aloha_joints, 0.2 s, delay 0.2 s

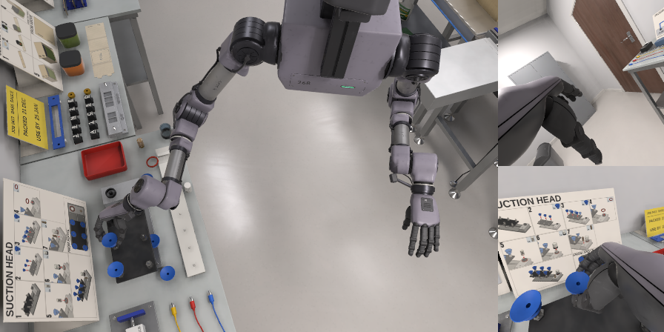R joints 1 33 89 -13 -68 124, 493 -597 133, 61 -10 -79, -19 -98 -3, 35, tips 10 21 124, 23 73 125, 5 70 125, -12 43 56, -28 40 51. L joints -30 12 134 -2 -37 14, 399 301 183, 50 0 -87, -87 0 -50, 96, tips 15 12 123, 26 -105 124, 5 -106 125, -16 -106 122, -40 -102 103. Torso joints 578. Base. Camera 858 -135 1306, -50 -5 -87, -12 99 1
[-0.516, 0.209, 2.335, -0.039, -0.650, 0.242, 1.00, 0.015, 0.012, 0.123, 0.026, -0.105, 0.124, 0.005, -0.106, 0.125, -0.016, -0.106, 0.122, -0.040, -0.102, 0.103, 0.016, 0.573, 1.551, -0.228, -1.184, 2.156, 0.36, 0.010, 0.021, 0.124, 0.023, 0.073, 0.125, 0.005, 0.070, 0.125, -0.012, 0.043, 0.056, -0.028, 0.040, 0.051, 0.578, 0.000, 0.000, 0.000]

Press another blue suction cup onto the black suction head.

[-0.516, 0.211, 2.334, -0.040, -0.650, 0.244, 1.00, 0.015, 0.012, 0.123, 0.026, -0.105, 0.124, 0.005, -0.106, 0.125, -0.016, -0.106, 0.122, -0.040, -0.102, 0.103, 0.016, 0.565, 1.539, -0.236, -1.173, 2.160, 0.20, 0.013, 0.041, 0.119, 0.023, 0.064, 0.124, 0.005, 0.060, 0.122, -0.012, 0.043, 0.056, -0.027, 0.039, 0.051, 0.578, 0.000, 0.000, 0.000]
